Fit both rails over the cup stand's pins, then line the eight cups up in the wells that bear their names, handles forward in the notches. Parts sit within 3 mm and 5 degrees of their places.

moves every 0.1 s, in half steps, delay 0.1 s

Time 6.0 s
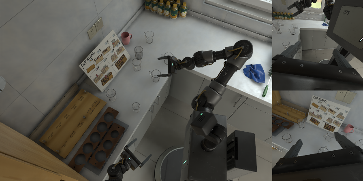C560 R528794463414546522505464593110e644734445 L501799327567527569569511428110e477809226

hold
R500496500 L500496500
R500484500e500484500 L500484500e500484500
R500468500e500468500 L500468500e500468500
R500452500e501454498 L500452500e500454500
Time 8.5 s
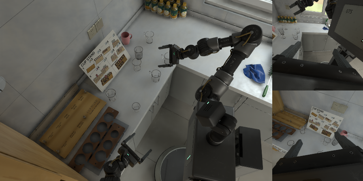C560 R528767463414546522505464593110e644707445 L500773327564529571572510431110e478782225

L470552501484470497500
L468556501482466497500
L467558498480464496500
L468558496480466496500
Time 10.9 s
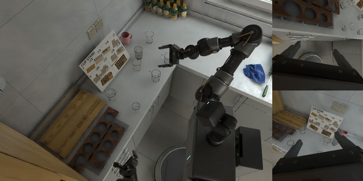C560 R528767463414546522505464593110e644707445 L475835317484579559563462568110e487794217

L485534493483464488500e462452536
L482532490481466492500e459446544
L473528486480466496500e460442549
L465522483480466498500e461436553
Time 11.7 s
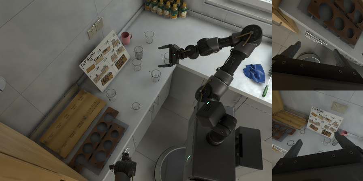C560 R528767463414546522505464593110e644707445 L463844311467591525519481596110e472771235

L434476463482470518500e481414561
Re499498498 L430466462483470520500e488412561
L430458462485470523500e494414561
L429448466486472525500e500414563
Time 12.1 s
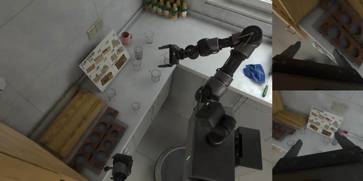C560 R528766463414546522505464593110e644707444 L449839304452588505499494600110e468755246

L438452469489476522500e504428556
L447452474492480520500e507436546
L463462478495486515500e508450536
L475474486497490511500e506466527
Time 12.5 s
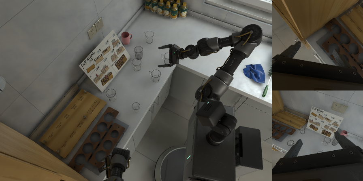C560 R528767463414546522505464593110e644706445 L437829297439579490483499599110e469736258

L486484492e505482518
hold
hold
L500500500500500500500
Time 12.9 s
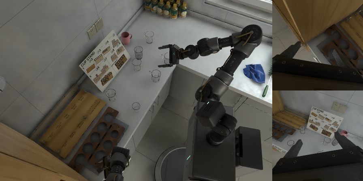C560 R528767463414546522505464593110e644707445 L435827296437577488481500598110e470734260

hold
R497500503499502502500
R484502512496504505500
R468506524491508510500
R443510537485514514500
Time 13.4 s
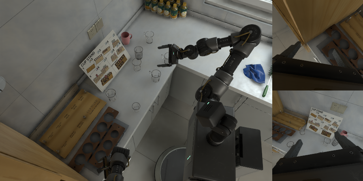C560 R526767465414545523507465594110e644707447 L435827296437577488481500598110e470734260

R421514541482516518500
R403520531480516519500
R392526513476512518500
R390532490474506515500
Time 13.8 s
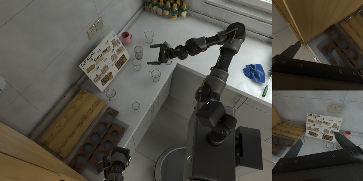C560 R509770471411538526520480596110e631716460 L435827296437577488481500598110e470734260

R394536470476500511500
R399540453477498508500
R405544440477494506500
R417546429478492504500
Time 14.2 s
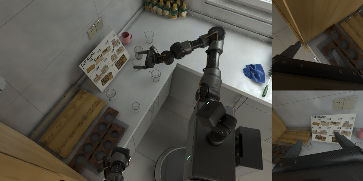C560 R488778465409535520521498598110e612736474 L435827296437577488481500598110e470734260

R426550421477490501500
R434550413477488499500
R440554407478486497500
R450554401478484497500
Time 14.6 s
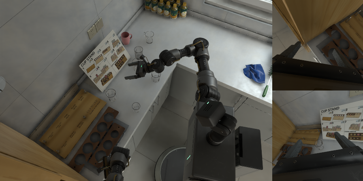C560 R473788448407537507514515598110e594763477 L435827296437577488481500598110e470734260

R457556399476484497500
R467556396476484497500
R474556392476484495500e447564476
R483554390476484495500
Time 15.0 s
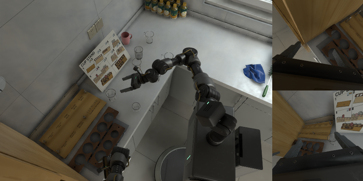C560 R464801425409540489502532595110e578784472 L435827296437577488481500598110e470734260

R489550390474482496500
R498550389472482496500
R505550387473482494500
R512546385473484494500
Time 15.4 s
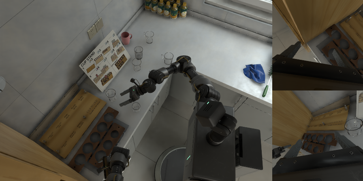C560 R463810405412539473494547588110e572793467 L435827296437577488481500598110e470734260

R518542386470484495500
R524536386468484496500
R530534386466484496500
R538528388464486495500
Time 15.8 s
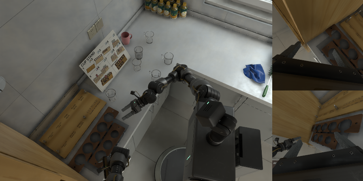C560 R467819382418535455487565575110e569807459 L435827296437577488481500598110e470734260

R543522392463488497500
R548514396461488497500
R550506402461490499500
R551500413459494498500
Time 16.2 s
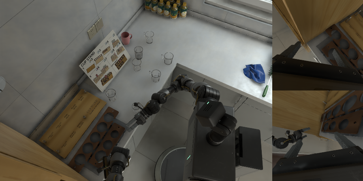C560 R477823358424521439483585551110e574823445 L435827296437577488481500598110e470734260

R550496423459498498500
R551490434458502500500
R552484447460504500500
R550482461460508500500
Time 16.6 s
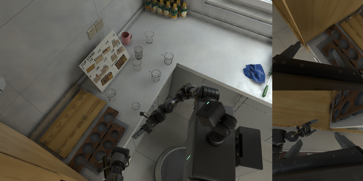C560 R486822345424506436484595528110e582832435 L435827296437577488481500598110e470734260

R547480475462512501500
R545482489464518502500
R546482501464522502500e586520436
R544484513466526500500e588510439
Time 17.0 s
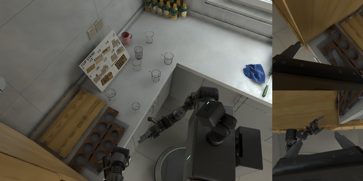C560 R496818341418489444485599503110e597839422 L435827296437577488481500598110e470734260

R543486523471528500500e590504437
R541490531475530499500e593496436
R539496537480530498500e587492441
R536498538484528499500
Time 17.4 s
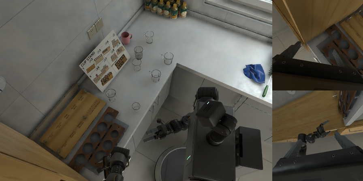C560 R504816346409481464484598487110e616840410 L435827296437577488481500598110e470734260

R529502534488522498500
R522502525492518498500
R514500517496512499500
R508500509498506499500
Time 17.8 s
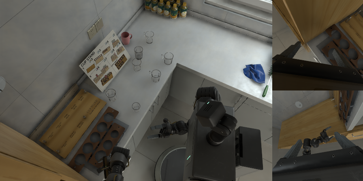C560 R510816353404480479484597482110e628837402 L435827296437577488481500598110e470734260

hold
hold
hold
B500500497
B500500491
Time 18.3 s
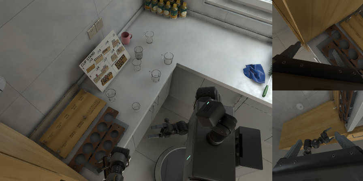C560 R511816354404480481483597482110e630837401 L435827297437577488481500598110e470734260

B500500483
B500500475
B500500467
L501500504 B500500460
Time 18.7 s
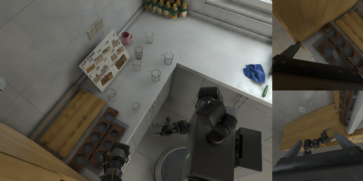C560 R513816358403480487482597483110e634837399 L434827306437577492487500599110e467734266

B500500453
R501500502 B500500446
B500500440
B500500436
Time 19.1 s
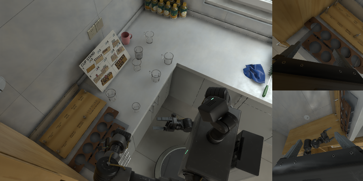C560 R520816370402480501480597486110e645837393 L434827330436577501502500600110e462734284

B500500431
L500498500 B500500427
B500500424
B500500421
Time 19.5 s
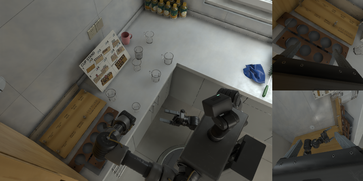C560 R534816384405480522478597490110e660837380 L441827364438577515523500597110e458734312

L501500502 B500500418
R502498501500502500500 B500500416
B500500418
R501500498 B500500419
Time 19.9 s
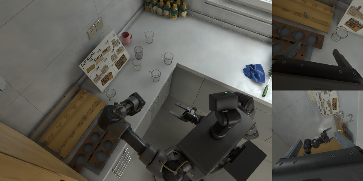C560 R553816397413480546476597496110e674837362 L458827401443577530546500589110e461734346

B500500420
B500500421
B500500425
B500500427
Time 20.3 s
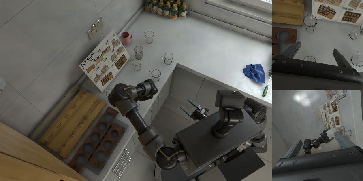C560 R576816405429480567476597503110e684837335 L485827434453577544568500573110e476734384

B500500433
L499500498 B500500437
B500500444
B500500450
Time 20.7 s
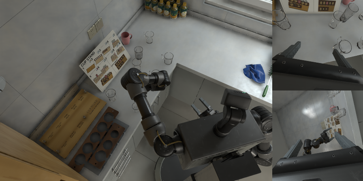C560 R591816407442480579477597507110e685837321 L507827450462577551580500560110e488734401

L498498499 B500500455
L498498499 B500500462
B500500471
R498500501 L498500499 B500500479
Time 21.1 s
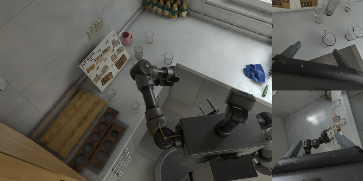C560 R603816406452480586478597510110e685837308 L525827460468577556587500549110e500734414

R498500501500498500500 L496500499 B500500487
B500500494
R498498499 B506500499
B516500500
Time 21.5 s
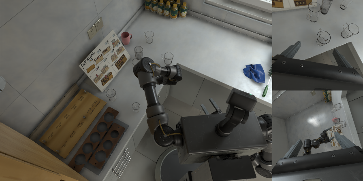C560 R606816406454480587478597511110e685837306 L530826463470577557589500546110e504734419

R499502504 B528500501
B540500501
B550500501
L499504504 B557500500
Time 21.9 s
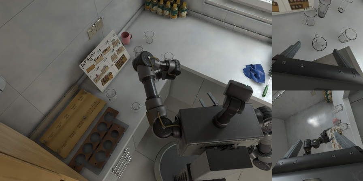C560 R605816419454480587478597511110e684837316 L528826476470577557589500546110e503734430

B562500500
B563500500
B562500501
B560500501
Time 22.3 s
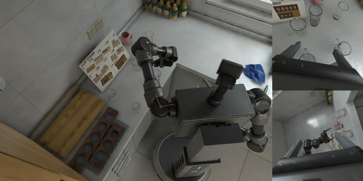C560 R602816447454480587478597510110e682837342 L526827503470577557589500546110e501734456

B556500500
B547500500
B537500500
B525500500
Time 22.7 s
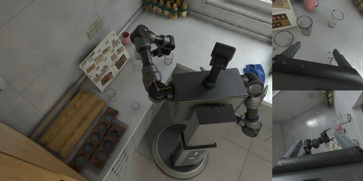C560 R600816470454480587478597510110e680837366 L524827526470577556588500547110e499734479

B512500500
B503500503
B500500510
B500500519
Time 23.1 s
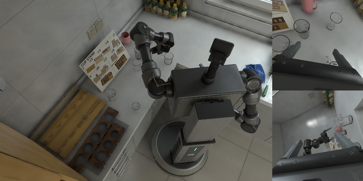C560 R599816474454480586478597510110e680837374 L523827530470577557588500547110e498734486

B500500529
R497500503 L497502503 B500500538
L496500499 B500500547
B500500554
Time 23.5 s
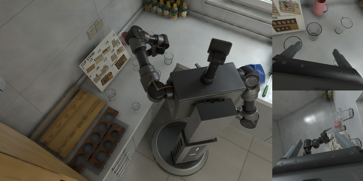C560 R591816475446480582477597508110e680837381 L509827524465577553583500555110e490734478

B499500562
R498500499 L498500499 B499500566
B500500572
B501500576
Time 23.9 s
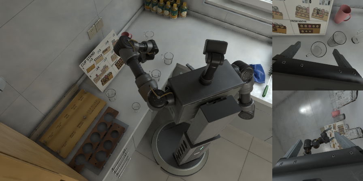C560 R573816474431480570476597504110e679837398 L484827505455577546571500570110e474734459

B500500580
B500500581
B500500581
L501500498 B500500579
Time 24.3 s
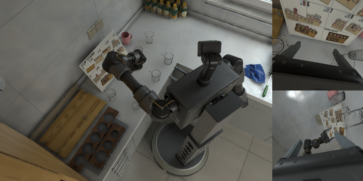C560 R552816468416480551476597498110e673837419 L457827477446577534552500585110e460734430

B500500578
B500500576
B500500570
B500500566
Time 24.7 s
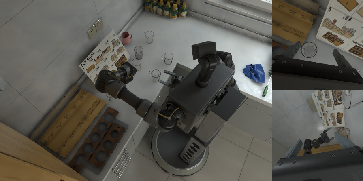C560 R533816457407480530477597492110e662837438 L439827444439577520531500595110e452734399

L502498501 B500500560
B500500553
B500500544
L501500502 B500500536
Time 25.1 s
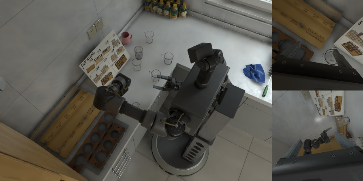C560 R522816446403480513479597488110e651837451 L431827417437577509514500599110e452734374

R501500502 B500500527
B500500518
L501500504
hold
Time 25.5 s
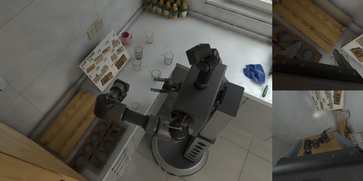C560 R517816441402480506479597487110e645837456 L429827406436577505507500600110e454734362

hold
R502500501
hold
hold
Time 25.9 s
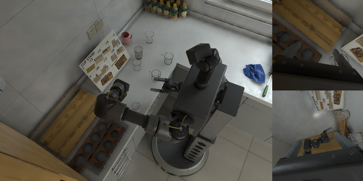C560 R518816442402480506479597487110e645837457 L429827406436577505507500600110e454734362

hold
L501500484500504500500
L498500464500510500500
L496500438500516500500
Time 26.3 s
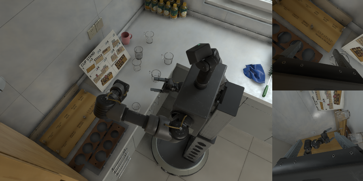C560 R518816442402480506479597487110e645837457 L430827405436577506509500600110e454734361

L495500419500520500500
L496500403500524500500
L496502394500528500500e490528311
L497506393500528500500e509550285
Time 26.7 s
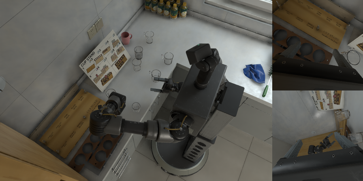C560 R518816442402480506479597487110e645837457 L429827388438577515524500597110e450734340

L497516393500528500500e533562282
L497532401502526501500e555564297
L498544411502524501500
L499546429500520500500
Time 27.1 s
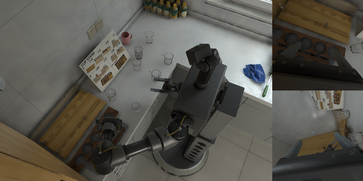C560 R518816442402480506479597487110e645837457 L428831367442577526541500591110e455745298

L498542445500516500500
L498534466502512501500
L499526477502508501500
L501514490
